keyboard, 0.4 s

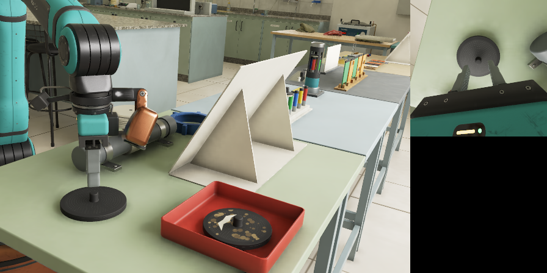R -182 322 679, 0 100 0, -31 0 95, 42. Camera 386, 2 33 94, 100 -7 0

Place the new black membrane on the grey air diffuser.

> d1 f32
